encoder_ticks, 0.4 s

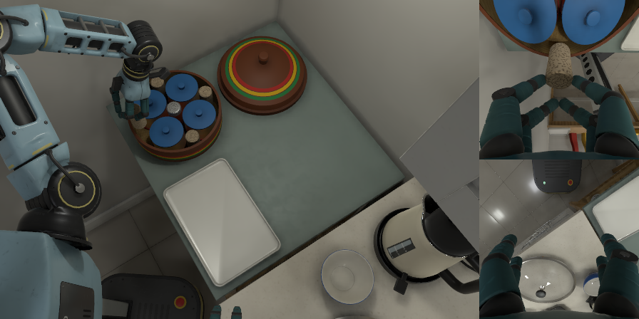R joints 72 11 -66 111 80 -115 3, 348 16 1099, 0 0 -100, 0 100 0, 112, tips 19 -66 131, 19 66 131, -19 66 131, -19 -66 131. L joints 45 139 -87 116 -65 76 -86, 61 532 1023, -34 -24 -91, 58 -81 0, 32, tips 18 24 130, 19 -25 131, -19 -8 126, -19 8 126. Torso joints 780. Base. Camera 372 61 1898, -2 38 -93, 100 6 0
2870,2176,1301,3305,2955,740,2085,112,19,-66,131,19,66,131,-19,66,131,-19,-66,131,2554,3634,1057,3364,1305,2916,1071,32,18,24,130,19,-25,131,-19,-8,126,-19,8,126,780,0,0,2048

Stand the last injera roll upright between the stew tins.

2870,2176,1301,3305,2955,740,2084,112,19,-66,131,19,66,131,-19,66,131,-19,-66,131,2549,3536,972,3323,1268,2819,1091,17,18,11,127,19,-6,125,-19,-7,126,-19,7,126,780,0,0,2048
